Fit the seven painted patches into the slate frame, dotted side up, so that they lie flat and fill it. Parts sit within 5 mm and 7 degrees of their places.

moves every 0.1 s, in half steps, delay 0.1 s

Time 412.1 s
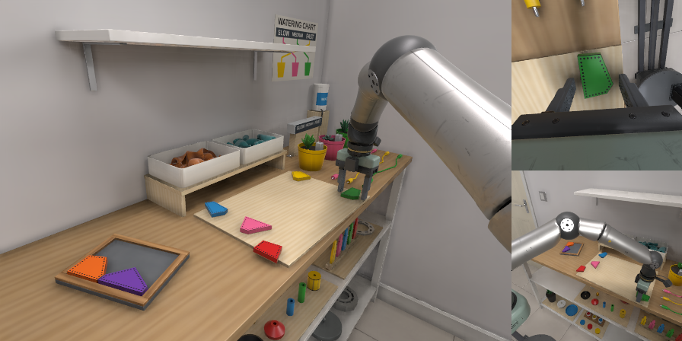C522 R576597455501600500572499431062e557504373

R500500500500500500497
hold
R500500500500500500497
hold
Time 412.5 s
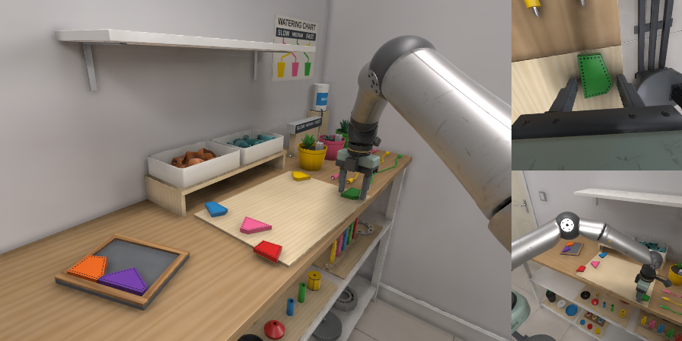C522 R576597455501600500572499431056e557504373

R500500500500500500497
hold
R500500500500500500497
hold
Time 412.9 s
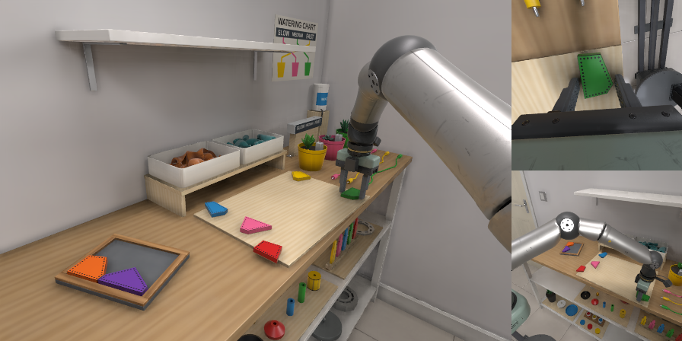C522 R576597455501600500572499431050e557504373

R500500500500500500497
hold
R500500500500500500497
hold
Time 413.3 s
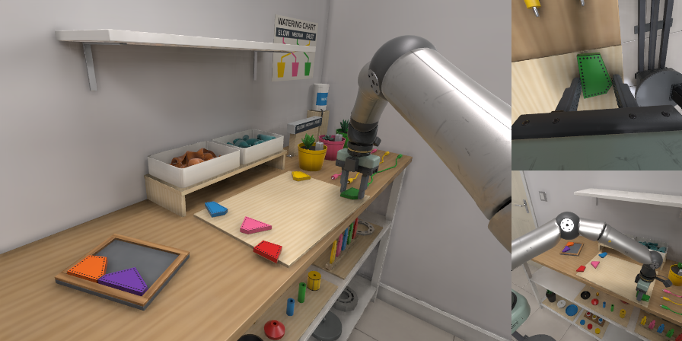C522 R576597455501600500572499431046e557504373

R500500500500500500497
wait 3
R500498500
R500494500
R503484499
R501472498
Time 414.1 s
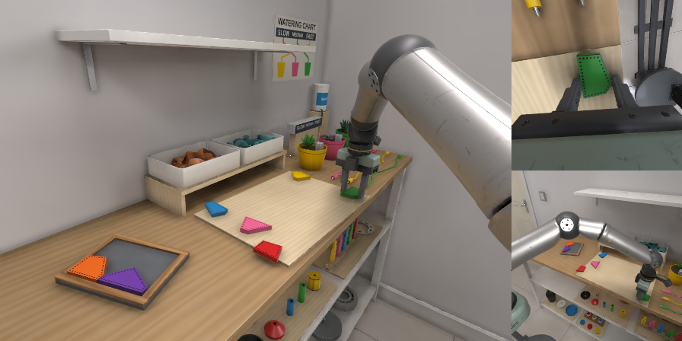C522 R576596455501600500572499431046e557504373

R499454497
R491442495
R470440483500498500500
R446450471500496500500
